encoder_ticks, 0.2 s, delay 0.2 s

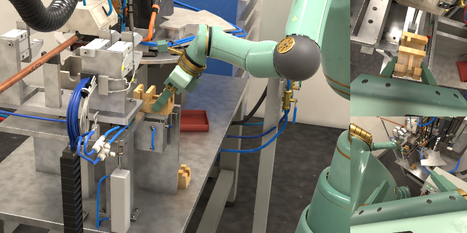R joints 89 42 -44 131 -91 88 -25, 281 -45 756, 0 76 -65, 100 6 7, 110. L joints -47 35 30 125 39 -74 -107, 233 535 317, 39 39 -83, 71 -71 0, 57. Torso joints 453. Camera -959 1200 904, 78 -46 -42, -50 -87 3
3062,2529,1549,3536,1011,3052,1762,110,1515,2446,2385,3473,2488,1212,834,57,453

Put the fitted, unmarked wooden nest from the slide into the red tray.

3061,2529,1549,3536,1011,3051,1762,110,1506,2456,2405,3502,2515,1178,851,46,453
